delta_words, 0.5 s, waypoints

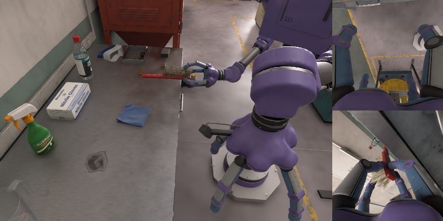R 118 663 1019, -100 2 -6, 6 0 -100, 30, tips 0 -19 179, 17 -1 178, 2 30 182, -57 -1 180. L 199 450 263, 7 100 -5, -58 8 81, 195, tips 0 110 179, 110 0 179, 0 -110 179, -110 0 179. Camera 702, 1 67 74, 100 -1 0

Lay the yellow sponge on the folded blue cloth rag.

R left 51 up 48 near 48 tipaway 1 ccw 10 tipright 2 close 15t500514493i484499491m495475488r521502495 L right 0
